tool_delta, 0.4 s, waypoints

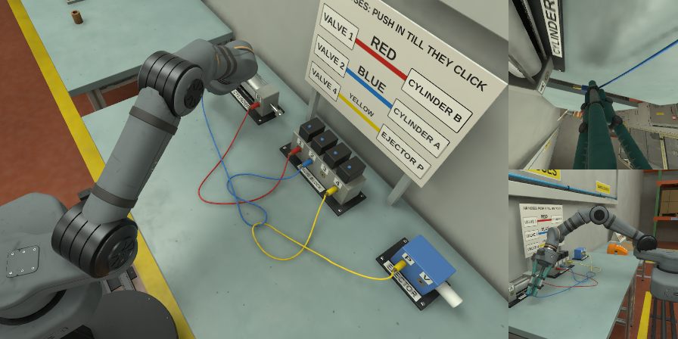R -123 725 801, -35 75 56, -5 58 -81, 16. Base. Camera 787, 3 83 56, 100 -3 0

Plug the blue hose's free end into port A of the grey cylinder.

R531482513505495510493 B500500500
